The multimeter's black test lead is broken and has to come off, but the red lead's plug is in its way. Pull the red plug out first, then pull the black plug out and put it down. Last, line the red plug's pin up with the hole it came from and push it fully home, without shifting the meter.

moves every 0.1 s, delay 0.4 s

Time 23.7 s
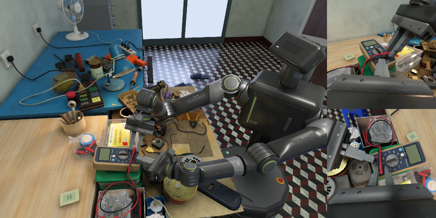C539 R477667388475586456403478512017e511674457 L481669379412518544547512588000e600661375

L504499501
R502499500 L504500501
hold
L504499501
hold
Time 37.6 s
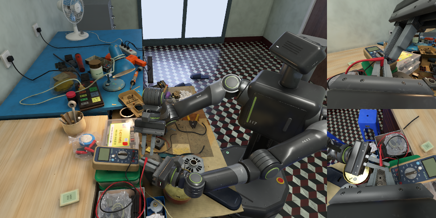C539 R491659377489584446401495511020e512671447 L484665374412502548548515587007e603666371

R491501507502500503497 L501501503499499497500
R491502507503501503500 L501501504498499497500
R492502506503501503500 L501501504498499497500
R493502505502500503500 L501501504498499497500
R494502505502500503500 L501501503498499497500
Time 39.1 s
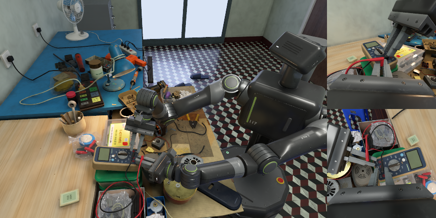C539 R478665385476587457403479512017e511672451 L481668377412516544546515587007e600660374

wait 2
R501500501
R501502501 L504499501
R500504500
R500504500 L504499502
R501504500
R501504500 L504499502
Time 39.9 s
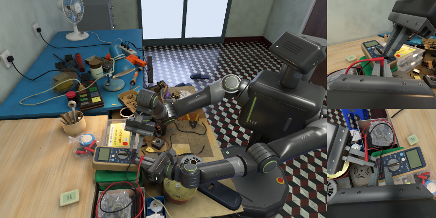C539 R477666385475587457403478512017e512673452 L481669377412517544546515587007e600660374

R500504500 L504499502
R500503500
R501501501 L504500502
hold
hold
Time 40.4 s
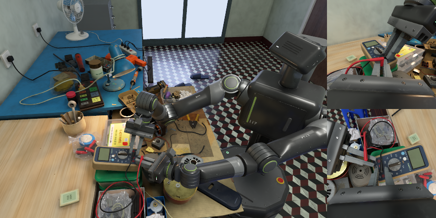C539 R477669385475587457403478512017e512675453 L481669378412517544546515587007e600660374

L504498501
hold
hold
hold
R501499500500500500483
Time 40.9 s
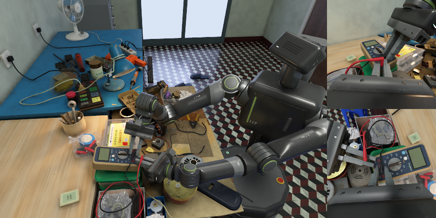C539 R476670385475587457403478512017e512675453 L480669378412517544546515587007e600660374

R502499500 L504499501
hold
hold
hold
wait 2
L504499501
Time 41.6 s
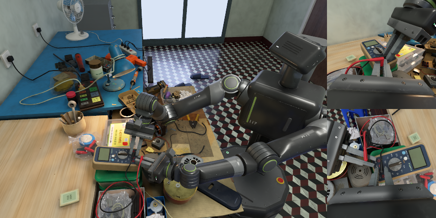C539 R477670385475587457403478512008e512675453 L480669378412517544546515587007e600659374

hold
L504499501
L504499501
L504499501
hold
hold
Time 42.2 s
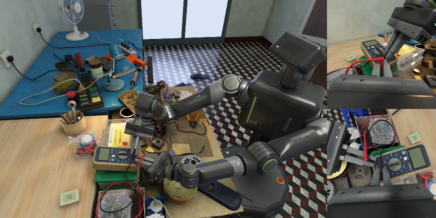C539 R477670385475587457403478512008e512675453 L480670378412517544546515587007e600658374

hold
L504500501
L504501501
L504502501
R501498500 L505503501
R502497500 L505504501
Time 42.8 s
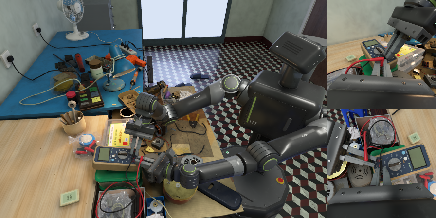C539 R477670385475587458403478512008e512675453 L480670378412517544546515587007e600657374

R502496501
R502495501 L504505501
R502495501 Le499497500
R501498500
R500498499
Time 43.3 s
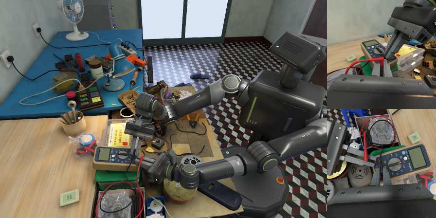C539 R477670385475587458403478512008e512675453 L480670378411516544546516587007e600658374

R501497500
R502497500
hold
R501499500
hold
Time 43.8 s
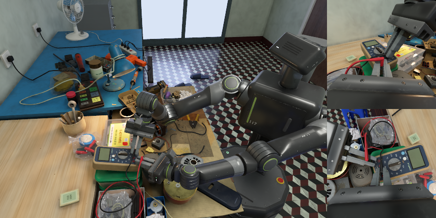C539 R477668385476587457403478512008e512674452 L480670378411515544546515587007e600658374

hold
R501498500 L504503501
R501496500 L504501501
R502495500 L505499500
R502495500 L506497500
R503495501 L507494498
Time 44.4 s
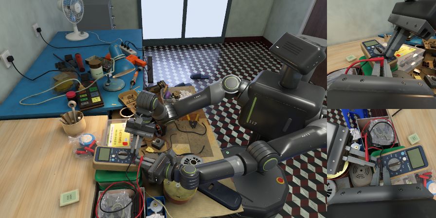C539 R477668385475587457403478512008e512674452 L480670378412516544546515587007e600658374

R503495501 L509491497
R502494501 L512491496
R502494499 L513493494501500501500
R501493495499500500500 L514494493501501502500
R500491492 L514494493501501502500
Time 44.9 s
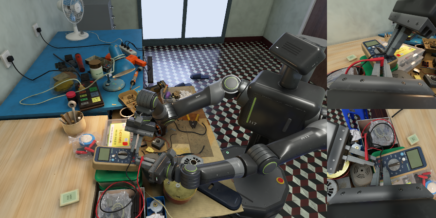C539 R478665385475587457403478512008e511673451 L481668377412517544546515587007e601663373

R500492489 L515494493501501502500
R500494487499500500500 L516494493501501503500
R501497485499501499500 L516495492501501503500
R501499484501502498500 L517495491501501503500
R501500481502503497500 L518495491502501503500
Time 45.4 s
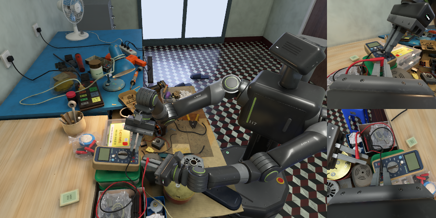C539 R477662382476587457403479512008e512670447 L488665372412514545547515587007e605672371

R501501480501503497500 L517495491
R501501479501503497500 L517496491501501502500
R501502479502503497500 L517497491501501503500
R501503478502503497500 L517498490501501503500
R501503479501502497500 L516497491501501503500
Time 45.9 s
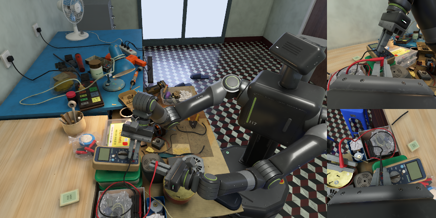C539 R477662372478589459403483515008e515667437 L496663367412509546547515587007e609681369

R501503480501502497500 L516498492
R501504482501503497500 L515498493501500502500
R501506483501503497500 L514498494
R500509483501503497500 L512498495501501501500
R499512484501503497500
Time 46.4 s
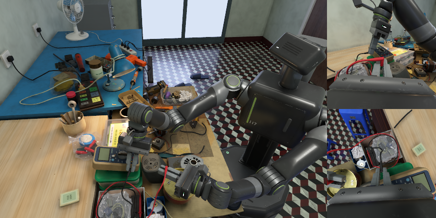C539 R476664360483591463402490519008e519661425 L504662361412504548548516587007e614687366

R500514485501502498500 L503499500500500501500
R500514487501502498500
R501514489501502497500
R501513491501502498500
R501513492500502498500
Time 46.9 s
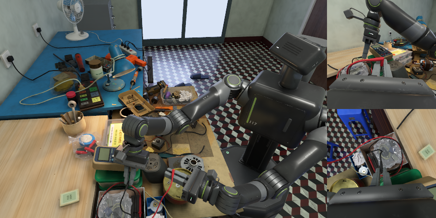C539 R475671350487593466403495524008e523656418 L509662359412502548548515587007e616690365

R501512493500502498500
R501509494501501498500
R502505497
hold
hold
